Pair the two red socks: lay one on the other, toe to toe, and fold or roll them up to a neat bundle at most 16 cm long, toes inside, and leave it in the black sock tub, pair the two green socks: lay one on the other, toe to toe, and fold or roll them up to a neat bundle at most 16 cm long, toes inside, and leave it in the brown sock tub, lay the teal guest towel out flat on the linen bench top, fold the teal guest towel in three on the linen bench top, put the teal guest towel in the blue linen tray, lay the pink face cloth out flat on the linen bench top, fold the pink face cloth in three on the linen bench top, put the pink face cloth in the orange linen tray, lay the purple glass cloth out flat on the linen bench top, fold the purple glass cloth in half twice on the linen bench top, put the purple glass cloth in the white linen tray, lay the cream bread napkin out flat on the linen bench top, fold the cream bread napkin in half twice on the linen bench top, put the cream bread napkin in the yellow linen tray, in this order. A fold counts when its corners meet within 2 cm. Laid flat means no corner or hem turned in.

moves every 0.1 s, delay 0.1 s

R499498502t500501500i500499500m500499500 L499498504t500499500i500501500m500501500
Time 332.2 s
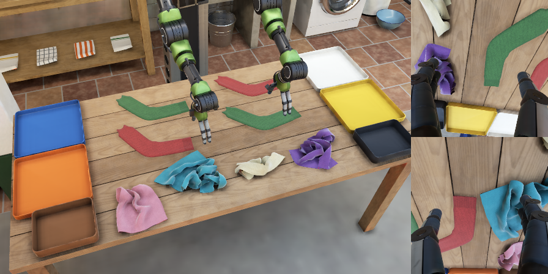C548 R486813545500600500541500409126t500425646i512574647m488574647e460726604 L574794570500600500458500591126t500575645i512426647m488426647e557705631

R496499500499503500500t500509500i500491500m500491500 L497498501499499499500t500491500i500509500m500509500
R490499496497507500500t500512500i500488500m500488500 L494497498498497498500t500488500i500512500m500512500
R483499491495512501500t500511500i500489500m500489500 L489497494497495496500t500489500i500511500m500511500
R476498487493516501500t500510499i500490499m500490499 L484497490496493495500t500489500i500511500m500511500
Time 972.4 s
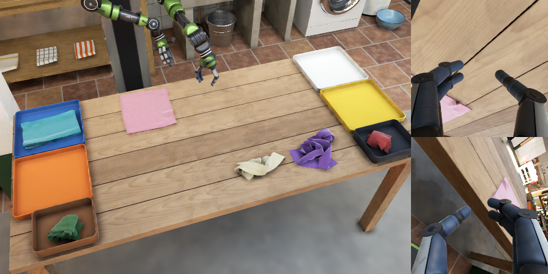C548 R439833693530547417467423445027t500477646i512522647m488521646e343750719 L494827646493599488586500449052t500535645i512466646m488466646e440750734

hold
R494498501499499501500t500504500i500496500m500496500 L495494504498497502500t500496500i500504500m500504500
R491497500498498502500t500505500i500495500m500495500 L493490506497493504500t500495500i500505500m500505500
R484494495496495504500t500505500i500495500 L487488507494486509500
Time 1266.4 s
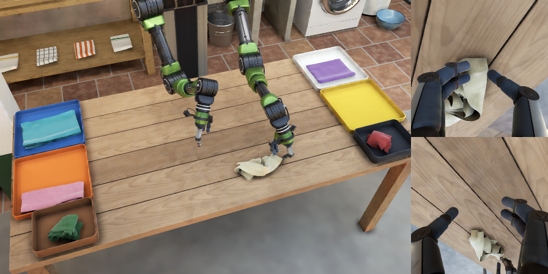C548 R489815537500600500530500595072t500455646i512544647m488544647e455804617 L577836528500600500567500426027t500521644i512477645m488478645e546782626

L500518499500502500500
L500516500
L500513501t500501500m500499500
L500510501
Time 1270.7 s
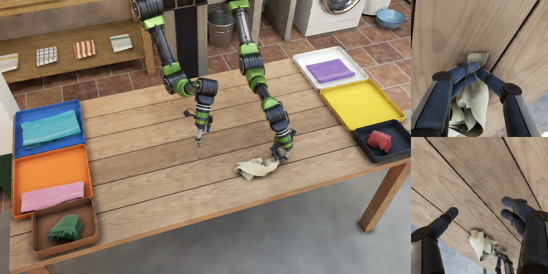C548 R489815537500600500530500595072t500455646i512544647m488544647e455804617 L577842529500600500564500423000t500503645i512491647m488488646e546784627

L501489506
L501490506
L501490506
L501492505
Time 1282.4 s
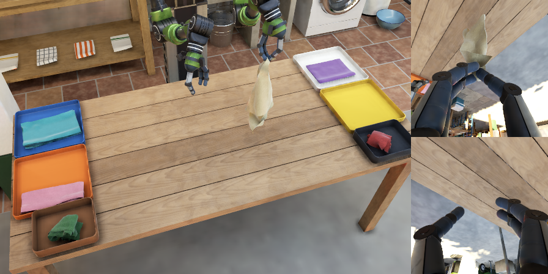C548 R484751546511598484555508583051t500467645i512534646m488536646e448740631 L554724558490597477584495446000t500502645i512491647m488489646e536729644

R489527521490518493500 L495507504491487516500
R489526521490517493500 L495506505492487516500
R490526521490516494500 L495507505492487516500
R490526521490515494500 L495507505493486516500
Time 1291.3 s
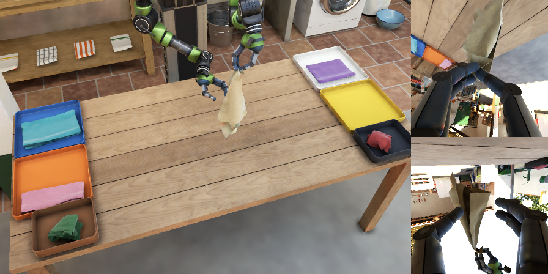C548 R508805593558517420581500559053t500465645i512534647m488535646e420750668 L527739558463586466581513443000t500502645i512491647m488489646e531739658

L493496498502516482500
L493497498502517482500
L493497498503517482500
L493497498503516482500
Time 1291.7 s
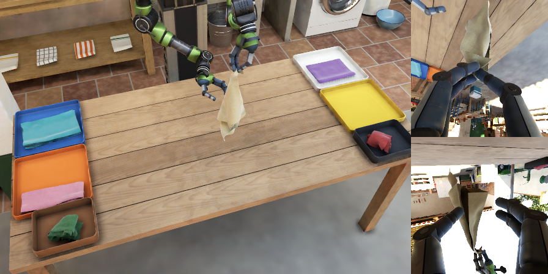C548 R508805593558517420581500559053t500465645i512534647m488535646e420750668 L525738557475593474571499430000t500501645i512491647m488489646e528737654

L494497498503516482500
L494496498503516482500
L494496498504516482500
L493497498504516483500
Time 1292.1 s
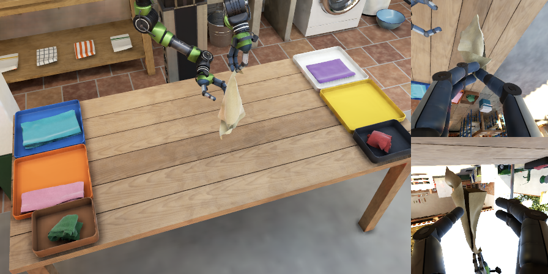C548 R508805593558517420581500559053t500465645i512534647m488535646e420750668 L524737556490598481556490418000t500501645i512491647m488489646e525735651

L494498499504513485500
L495498499503510489500
L497498500502506493500
hold
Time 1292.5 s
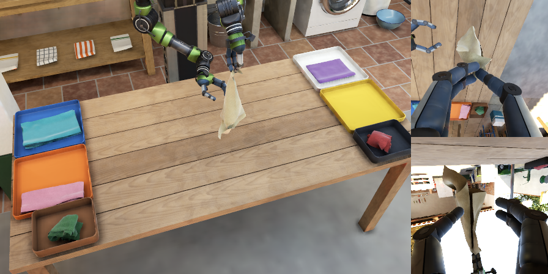C548 R508805593558517420581500559053t500465645i512534647m488535646e420750668 L522737555504599486542486410000t500501645i512491647m488489646e522733649

hold
hold
hold
hold
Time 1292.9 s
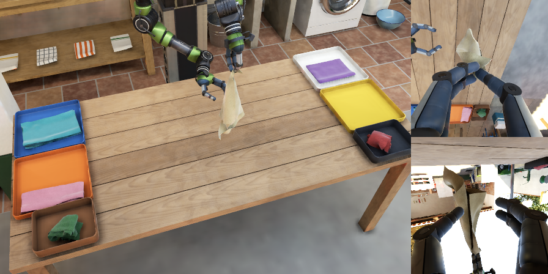C548 R508805593558517420581500559053t500465645i512534647m488535646e420750668 L522736555505599487540486410000t500501645i512491647m488489646e521733649

hold
L501500502
hold
hold
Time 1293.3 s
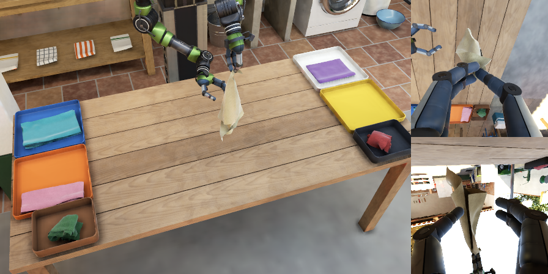C548 R508805593558517420581500559053t500465645i512534647m488535646e420750668 L522737555505599487540486410000t500501645i512491647m488489646e522733649

hold
hold
hold
hold
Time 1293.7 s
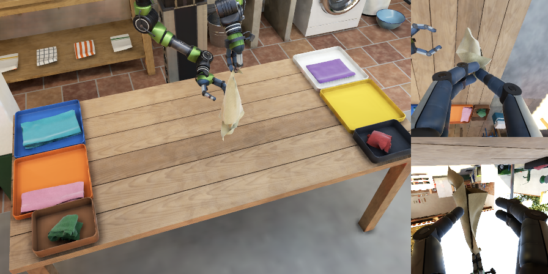C548 R508805593558517420581500559053t500465645i512534647m488535646e420750668 L522737555505599487540486410000t500501645i512491647m488489646e522733649

hold
hold
hold
hold
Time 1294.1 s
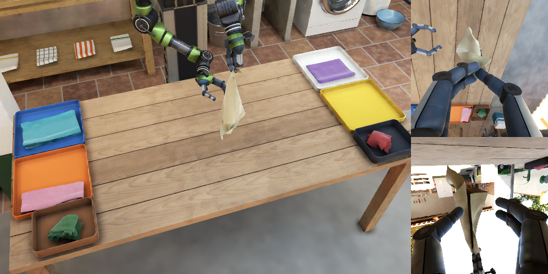C548 R508805593558517420581500559053t500465645i512534647m488535646e420750668 L522737555505599487540486410000t500501645i512491647m488489646e522733649

hold
hold
hold
hold
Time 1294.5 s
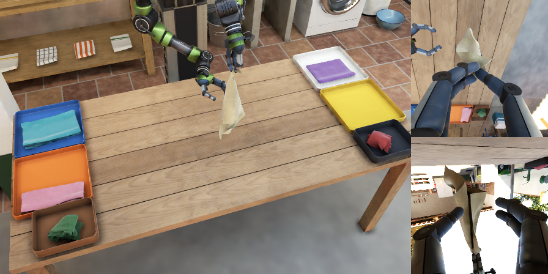C548 R508805593558517420581500559053t500465645i512534647m488535646e420750668 L522737555505599487540486410000t500501645i512491647m488489646e522733649

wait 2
R502499498t500503500i500496500m500497500
R503499493499501499500t500505500i500495500m500495500
R506498487t500505500i500495500
R508498482498502498500t500505500i500495500m500495500
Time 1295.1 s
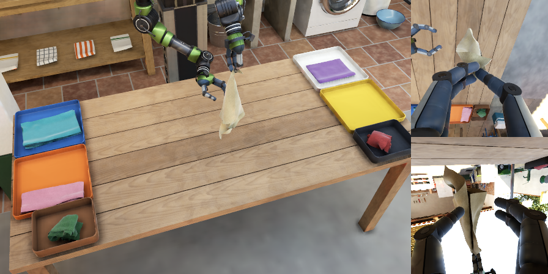C548 R509805592558517420581500558048t500467646i512532647m488533647e421750668 L522737555505599487540486410000t500501645i512491647m488489646e522733649

R509497479497502498500t500505500i500495500m500495500 L500500501
R509497478497503498500m500495500
R509497478497503498500t500507498i500495499m500495499
R509496479t500501500i500499500m500498500
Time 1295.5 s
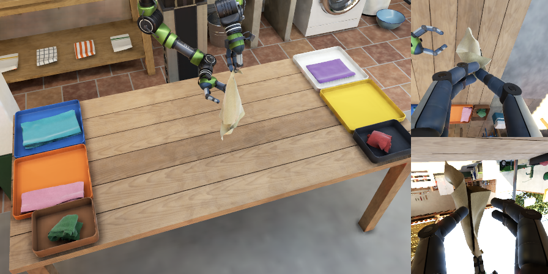C548 R511804586556514418582500557037t500473646i512526647m488527646e426750666 L522737555505599487540486410000t500501645i512491647m488489646e522733649

R507497483498502499500
R505498487
R503499493499501499500
hold
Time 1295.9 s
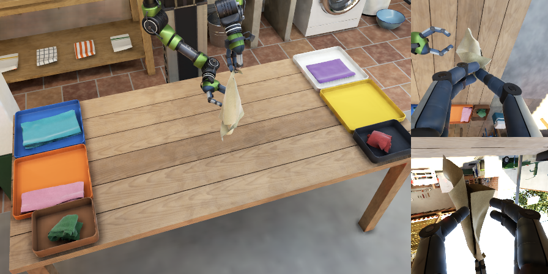C548 R514803580554511417584500555034t500474645i512525647m488525646e432750664 L522737555505599487540486410000t500501645i512491647m488489646e522733649

hold
hold
hold
R500499501
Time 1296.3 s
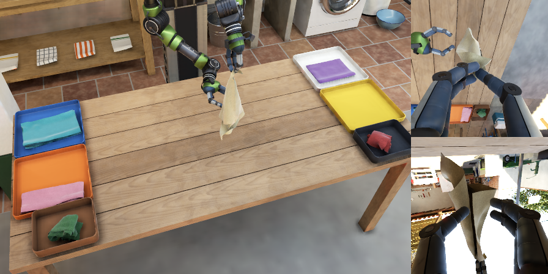C548 R514803579554510416584500554034t500474645i512525647m488525646e433749663 L522737555505599487540486410000t500501645i512491647m488489646e522733649

hold
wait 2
R501499498
R502500496
R503500493
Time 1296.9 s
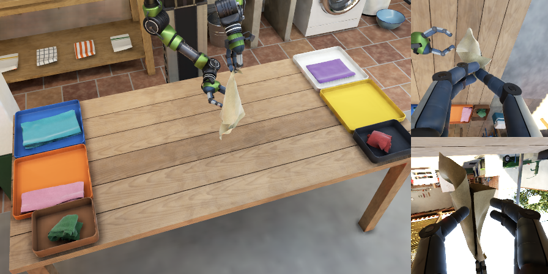C548 R515803578554510416584500554034t500474645i512525647m488525646e433749663 L522737555505599487540486410000t500501645i512491647m488489646e522733649

R504500490
R505499488
R506499487
R506499488
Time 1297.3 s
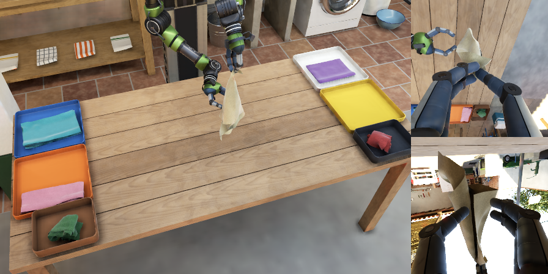C548 R516803575554510416584500554034t500474645i512525647m488525646e436749662 L522737555505599487540486410000t500501645i512491647m488489646e522733649

R507499489
R507499492
R505500495
R504499497
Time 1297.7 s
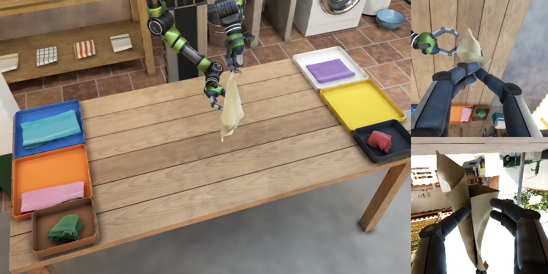C548 R518803571554510417584500554034t500474645i512525647m488525646e439749660 L522737555505599487540486410000t500501645i512491647m488489646e522733649

hold
hold
hold
hold
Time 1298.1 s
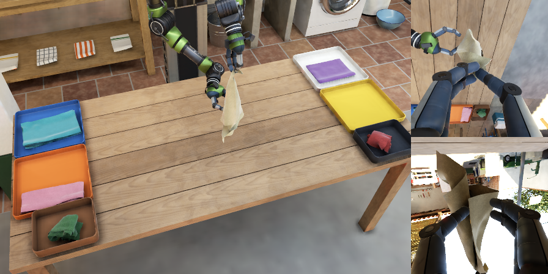C548 R519803570554510416584500554034t500474645i512525647m488525646e440748659 L522737555505599487540486410000t500501645i512491647m488489646e522733649

hold
hold
hold
hold
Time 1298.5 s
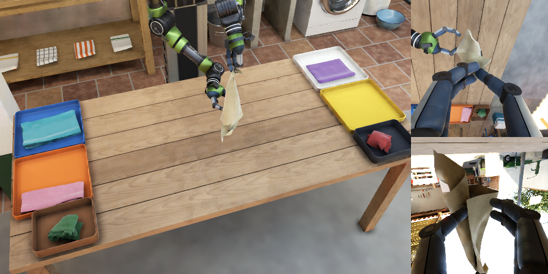C548 R519803570554510416584500554034t500474645i512525647m488525646e440748659 L522737555505599487540486410000t500501645i512491647m488489646e522733649

hold
hold
hold
R502499500
R505498499
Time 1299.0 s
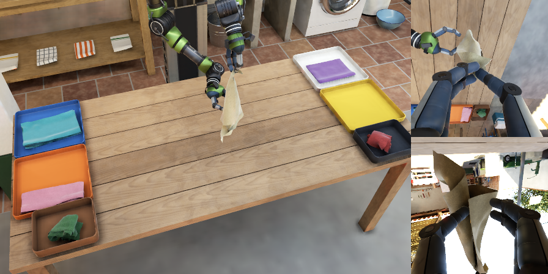C548 R519803570554510416584500554034t500474645i512525647m488525646e440748659 L522737555505599487540486410000t500501645i512491647m488489646e522733649

R507498498
R507498498
R505499498
R503499499
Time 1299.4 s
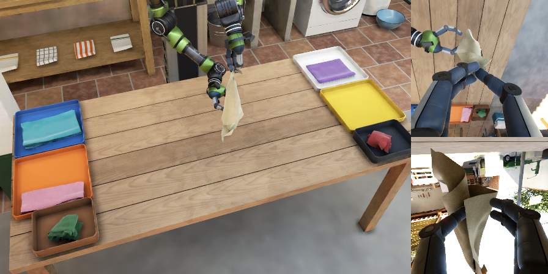C548 R521803570554510416584500554034t500474645i512525647m488525646e442748658 L522737555505599487540486410000t500501645i512491647m488489646e522733649

hold
R500499501
hold
hold
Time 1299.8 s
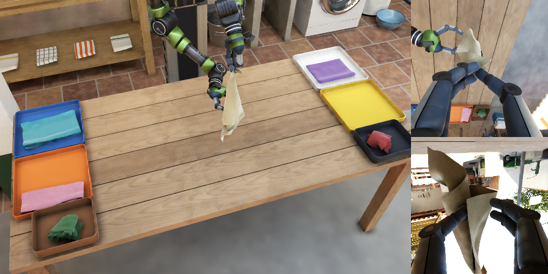C548 R522803569554510416584500554034t500474645i512525647m488525646e443748658 L522737555505599487540486410000t500501645i512491647m488489646e522733649

hold
hold
hold
hold
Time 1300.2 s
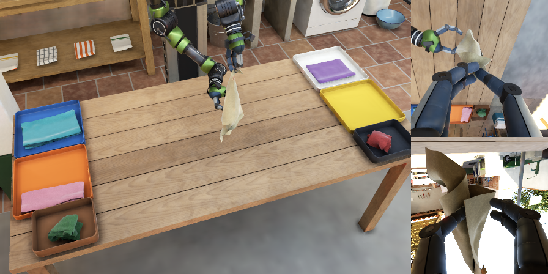C548 R522803569554510416584500554034t500474645i512525647m488525646e443748658 L522737555505599487540486410000t500501645i512491647m488489646e522733649

hold
Rt500502500i500497500m500498500
Rt500505500i500495500m500495500
Ri500495500
Rt500505500i500495500m500495500
Rt500505500i500495500m500495500
Rt500505500i500495500m500495500
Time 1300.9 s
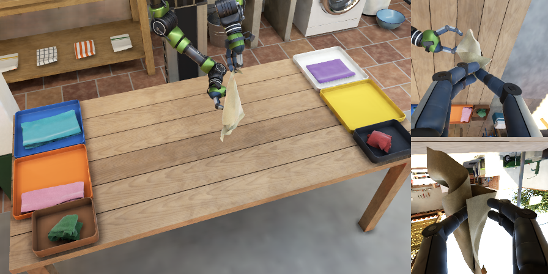C548 R522803569554510416584500554024t500479645i512520647m488520646e443748658 L522737555505599487540486410000t500501645i512491647m488489646e522733649

Rt500505500i500495500m500495500
Rt500505500i500495500m500495500
Rt500505500i500495500m500495500
Rt500505500i500495500m500495500
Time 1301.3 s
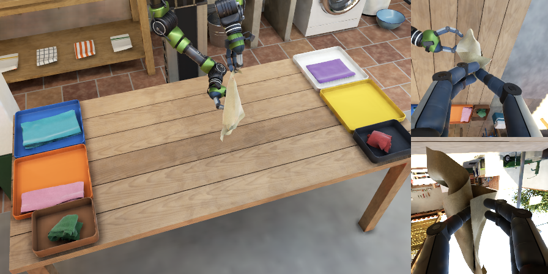C548 R522803569554510416584500554013t500485645i512514647m488515646e443748658 L522737555505599487540486410000t500501645i512491647m488489646e522733649

Rt500505500i500494500m500495500
Rt500505500i500494500m500495500
Rt500505500i500494500m500495500
Rt500505500i500494500m500495500
